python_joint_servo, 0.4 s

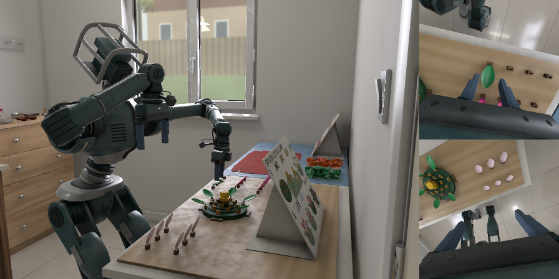R joints 99 44 -66 112 -71 115 -106, 377 -178 295, 0 0 -100, 0 -100 0, 110. L joints 100 70 -111 121 -89 80 -122, 358 297 67, -8 -1 -100, -14 99 0, 43. Torso joints 330. Base. Camera 1065 -1067 496, -48 86 -17, 88 48 0
right.servo_j([1.726, 0.763, -1.148, 1.949, -1.244, 2.011, -1.857])
right.gripper.move(0.110)
left.servo_j([1.742, 1.217, -1.943, 2.110, -1.561, 1.403, -2.127])
left.gripper.move(0.043)
torso.move(0.330)
base.move(0.000, 0.000, 0.000)

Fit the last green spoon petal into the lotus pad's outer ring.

left.servo_j([1.703, 1.206, -1.955, 2.102, -1.596, 1.357, -2.100])
